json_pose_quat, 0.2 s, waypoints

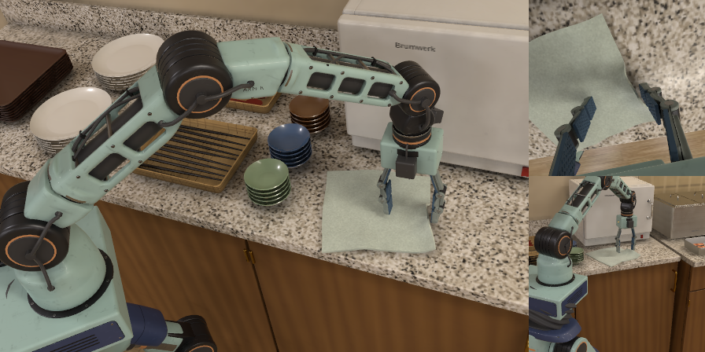R 652 -57 861, 0 0 -100, 74 -67 0, 77. Camera 262 -741 1734, 13 71 -69, 93 -33 -16
{"arm": {"position": [0.652, -0.057, 0.861], "rotation": [0.000, -0.914, -0.406, -0.002], "gripper": 0.077}}

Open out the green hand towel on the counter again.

{"arm": {"position": [0.652, -0.057, 0.862], "rotation": [-0.001, -0.914, -0.406, -0.003], "gripper": 0.079}}
